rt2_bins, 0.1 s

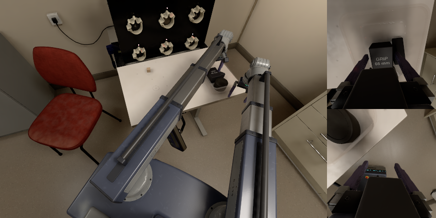R 686 -125 779, 0 0 -100, 0 -100 0, 80. L 841 64 779, 0 0 -100, 67 -74 0, 80. Camera 24 31 1466, 49 24 -84, 44 -90 0

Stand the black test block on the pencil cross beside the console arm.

0 128 128 129 128 128 128 0 128 128 129 128 128 128 0
